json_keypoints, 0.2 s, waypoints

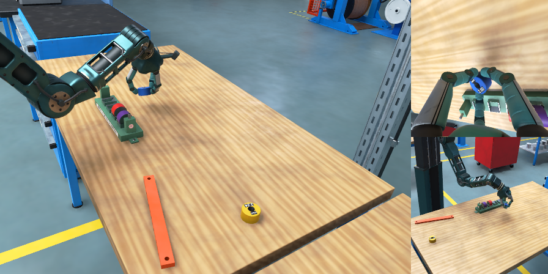R 634 -11 76, 25 16 -95, -89 -34 -29, 31, tips 0 -12 153, 10 6 154, -42 24 153. Base. Camera -137 -728 551, 72 45 -54, 56 -82 6
{"arm": {"points": [603.5, -30.2, 190.2, 656.9, -2.8, 83.2, 611.2, -20.0, 68.2], "thumb": [0.0, -12.0, 152.8], "index": [9.9, 5.7, 154.3], "middle": [-41.5, 24.0, 153.3]}, "base": [0.0, 0.0, 0.000]}

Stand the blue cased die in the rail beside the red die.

{"arm": {"points": [587.3, 81.4, 195.9, 584.1, 25.6, 88.2, 554.3, 12.0, 102.0], "thumb": [0.0, -6.1, 151.7], "index": [2.2, 0.9, 149.3], "middle": [-28.8, 16.3, 151.1]}, "base": [-0.1, 0.0, 0.000]}
